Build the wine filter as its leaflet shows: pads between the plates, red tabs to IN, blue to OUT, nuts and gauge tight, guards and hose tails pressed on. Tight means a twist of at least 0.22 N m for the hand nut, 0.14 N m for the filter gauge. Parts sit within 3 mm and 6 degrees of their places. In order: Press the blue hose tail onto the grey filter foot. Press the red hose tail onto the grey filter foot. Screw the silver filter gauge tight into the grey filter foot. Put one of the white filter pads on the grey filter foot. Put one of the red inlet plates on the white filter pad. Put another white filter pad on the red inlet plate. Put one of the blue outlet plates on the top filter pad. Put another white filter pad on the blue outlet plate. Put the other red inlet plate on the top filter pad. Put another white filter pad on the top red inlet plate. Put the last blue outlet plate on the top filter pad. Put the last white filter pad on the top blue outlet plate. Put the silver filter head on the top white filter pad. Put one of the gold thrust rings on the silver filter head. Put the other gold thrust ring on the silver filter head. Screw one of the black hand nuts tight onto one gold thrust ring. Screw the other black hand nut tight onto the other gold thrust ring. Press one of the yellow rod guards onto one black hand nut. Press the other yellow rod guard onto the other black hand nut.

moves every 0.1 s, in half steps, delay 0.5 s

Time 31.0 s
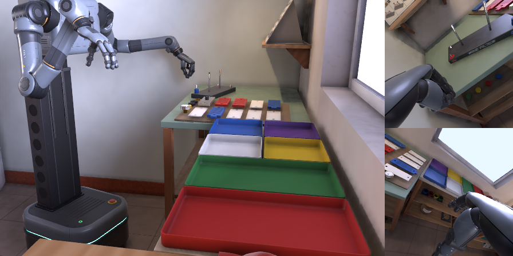C516 R415541594500600498589499454096t517487622i529606623m506607625r482607621e344564614 L491582810500600499402500518000t516457622i524449625m506452623r486457556e379538803

Lt502493497i501496501m500511490
Lt500517503i502473504m500512475r500501503
Lt497540503i504457502m500509461r500501505
Lt496549500i504456497m500500464r500502509
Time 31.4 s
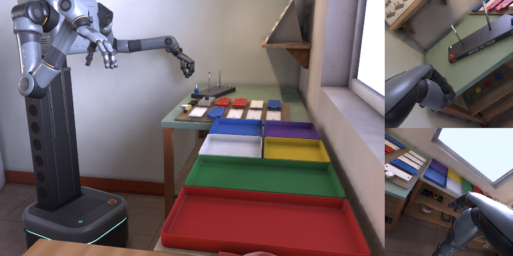C516 R415541594500600498589499454096t517487622i529606623m506607625r482607621e344564614 L491581810500600499402500518000t516457622i524449625m506452623r486457556e379538803

Lt500535497m500493478r500502507
Lt502521495i501486496r500501505
hold
hold
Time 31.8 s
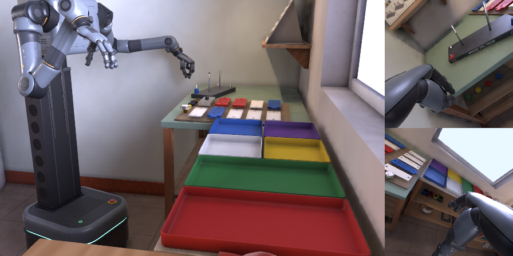C516 R415541594500600498589499454096t517487622i529606623m506607625r482607621e344564614 L490581810500600499402500518014t517473626i526423629m506463597r487458559e379538803

Lt501502500
hold
hold
hold
